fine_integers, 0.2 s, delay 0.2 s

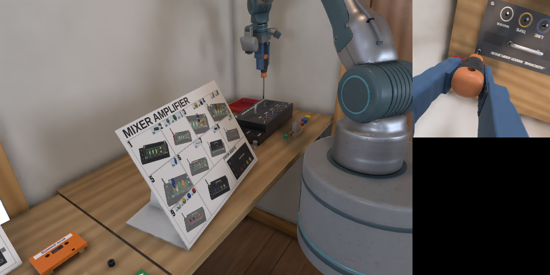R 536 -405 1025, 1 -9 -100, -1 100 -9, 31. Base. Camera -46 691 1282, 58 -69 -43, -78 -62 -7
53585,-40513,102543,-130,31323,-1436,3059,0,0,0

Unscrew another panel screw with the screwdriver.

52669,-40474,102266,-15200,27968,-1254,2248,-3,-2,-3
